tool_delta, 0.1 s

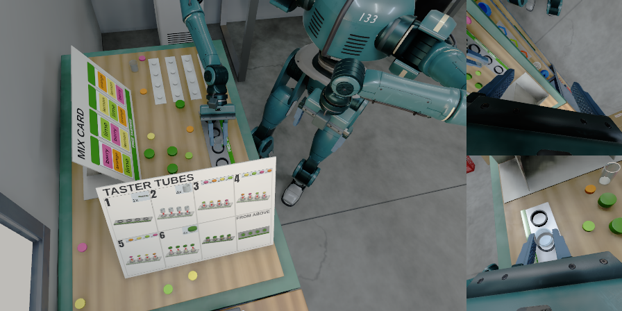R 30 888 562, 8 70 -71, -99 0 -12, 32. L 278 680 469, 0 100 0, 78 0 -63, 110. Base. Camera 945, 8 86 50, 100 -9 0

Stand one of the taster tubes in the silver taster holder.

R496499504500500500492 B500500500
